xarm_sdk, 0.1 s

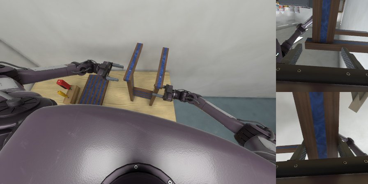R 437 -25 281, 0 100 2, -100 0 1, 64. L 435 224 396, 1 -100 0, 100 1 0, 94. Base. Camera 115 16 876, 42 11 -90, 25 -97 0
right.set_servo_cartesian([436.7, -25.0, 280.5, 28.0, 89.0, 118.1])
right.set_gripper_position(493)
left.set_servo_cartesian([435.1, 224.1, 396.3, 1.0, 89.7, -88.5])
left.set_gripper_position(724)
base.move(0.0, 0.0, 0.0)

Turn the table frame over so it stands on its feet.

right.set_servo_cartesian([436.9, -24.8, 281.8, 23.8, 89.0, 114.0])
right.set_gripper_position(416)
left.set_servo_cartesian([435.5, 224.6, 381.4, 6.1, 89.7, -83.3])
base.move(0.0, -0.2, 0.0)
